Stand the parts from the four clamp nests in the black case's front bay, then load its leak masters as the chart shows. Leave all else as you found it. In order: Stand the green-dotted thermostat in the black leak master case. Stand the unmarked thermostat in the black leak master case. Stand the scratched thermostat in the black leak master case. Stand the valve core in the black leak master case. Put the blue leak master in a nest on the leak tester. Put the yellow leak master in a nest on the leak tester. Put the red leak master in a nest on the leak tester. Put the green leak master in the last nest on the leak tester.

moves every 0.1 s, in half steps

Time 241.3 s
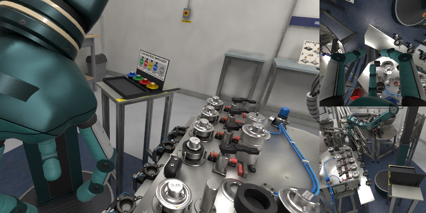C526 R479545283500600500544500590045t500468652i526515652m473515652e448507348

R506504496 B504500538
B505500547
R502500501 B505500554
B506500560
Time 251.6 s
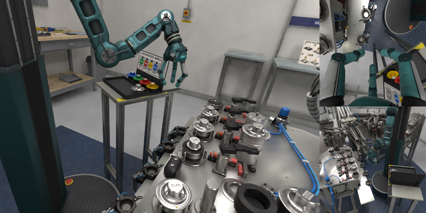C526 R523560435500600500426500567045t500469653i527515653m473516653e456536426

R570490421499526497500
R571494423498524499500
R574492423498526499500
R573490420500526500500
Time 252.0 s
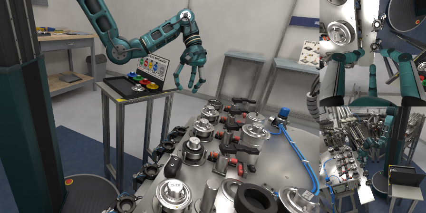C526 R539558418500600500440500580045t500469653i527515653m473516653e468531422

R572492422500526500500
R571498423499526497500
R561512434499522497500
R549526450499514497500
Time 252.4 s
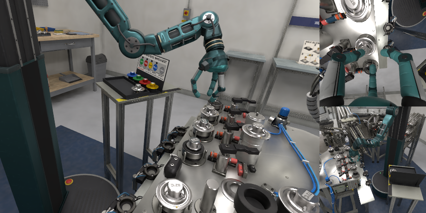C526 R553560403500600500455499589045t500469653i527515653m473516653e481523417

R532538471498506499500
R515544487
R506536496
R503520499
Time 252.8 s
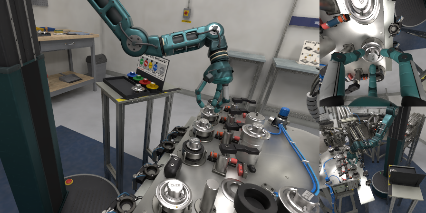C526 R556567400500600500456500590045t500469653i527515653m473516653e484521415

R500508500
hold
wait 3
Rt500503500i497498500m503498500
Rt500509500i492495500m508495500
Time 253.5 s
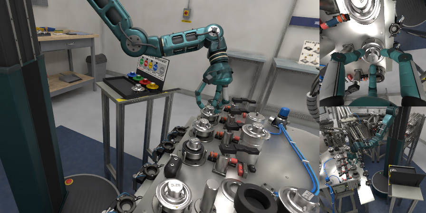C526 R556568400500600500456500590044t500470653i526515653m473515653e483521415

Rt500513500i489494500m511494500
Rt500503499i496498499m504498499
Rt500508497i489494495m511494495
Rt500513494i484491491m516491491
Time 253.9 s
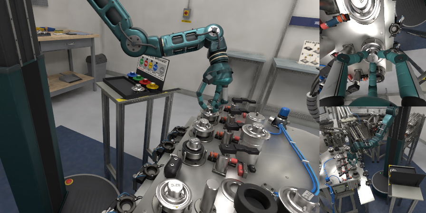C526 R556568400500600500456500590026t500478652i518511652m481511652e483521415

Rt500516494i481489490m519489490
R500496500
R500490500
R499474502t500514493
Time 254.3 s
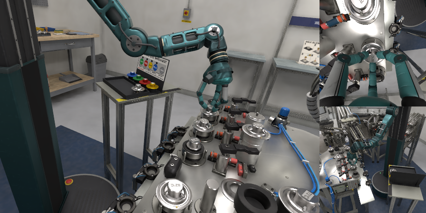C526 R556567400500600500456500590023t500480652i517510651m483510651e483521415

R496458505
R483448516500494500500
R465450530500488500500
R442470550500480500500
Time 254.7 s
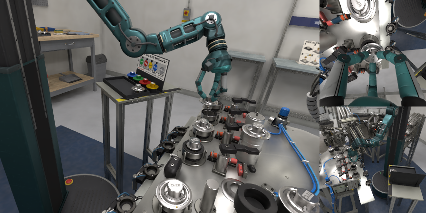C526 R553558403500600500452501588023t500480652i517510651m483510652e481522416

R425488566500474500500
R415502574499472502500
R413506573501470503500
R414508571501470503500
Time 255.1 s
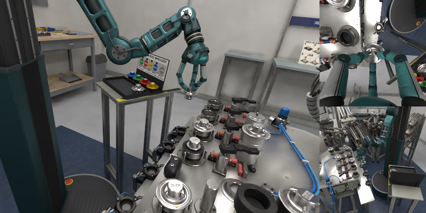C526 R535557418501600499436501576023t500480652i517510651m483510652e467531421

R416508572502470501500
R419506574500470500500
R417504577499470502500
R416504577501472503500
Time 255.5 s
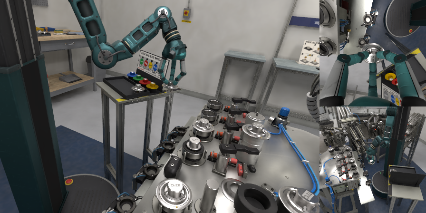C526 R517558434501600499420501560023t500480652i517510651m483510652e452537424

R416508575501472503500
R416510572502470501500
R418512571502470501500
R416512575501470503500
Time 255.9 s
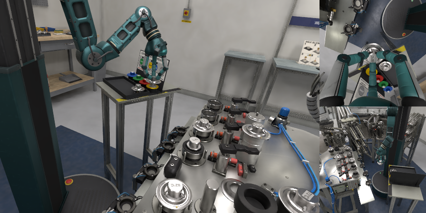C526 R499559450501600499409501542023t500480652i517510651m483510651e440540423

R416512579501468503500
R416514577502468501500
R415514574502468501500
R414510571501468503500
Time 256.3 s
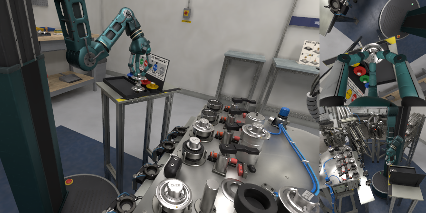C526 R481562465501600499402501519023t500480652i517510651m483510651e433541422

R416508570501470503500
R426518564502474501500
R440534558502480501500
R462552541
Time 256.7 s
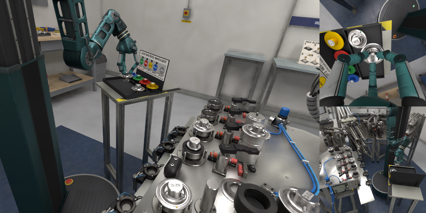C526 R465566479501600499400501500023t500480652i517510651m483510651e431541423

R481564524501496503500
R494566508
R497558501
R498538499
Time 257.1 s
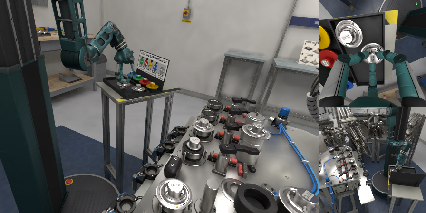C526 R463580482500600499400500498023t500480652i517510651m483510652e430541420

R500518500
R502506501i483491491
hold
hold
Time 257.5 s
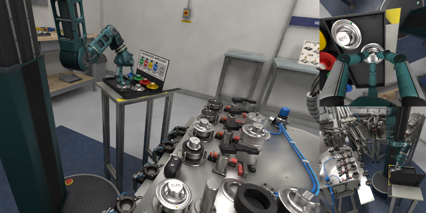C526 R462582482500600500400500498023t500480652i517510651m483510651e429541420

Rt500507497i491495496m509495496
R503502499t500500501i499500500m501500500
R501500498t500499500i501500500m499500500
R501496498t500499500i501501500m499501500
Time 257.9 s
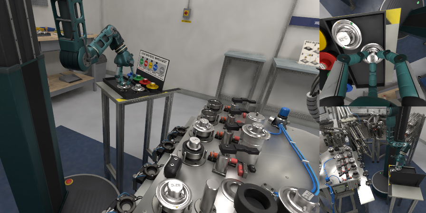C526 R463582482500600500400500498026t500478653i518510652m481511652e429541420

R500476500t500498499i502501499m499501499
R503452499500502500500t500498499m498501499
R515442483500508500500t500492500i507504500m493504500
R531446460500516500500i507504501
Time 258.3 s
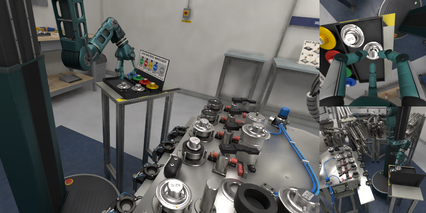C526 R465572479500600500400500502036t500473652i522513651m477513652e430541421

R548458434500522500500t500494501m495503501
R561470416500528500500i503502501
R567478408498532499500
R568482407498532499500
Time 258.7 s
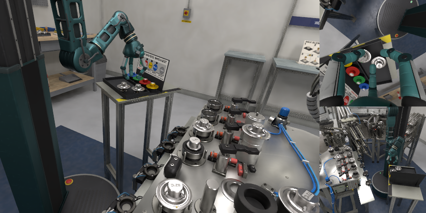C526 R478566462500600500403500523044t500469653i526515652m474515652e430541418

R570486407498532499500
R569490409498532499500
R569492409498534499500
R571490410498534499500
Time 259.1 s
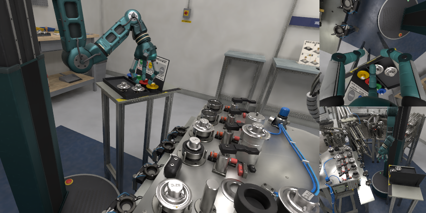C526 R493563442499600501411499546044t500469653i526515653m474515652e432541417

R571488410499532497500
R570488412499532497500
R569492414496532498500
R567494415496532498500
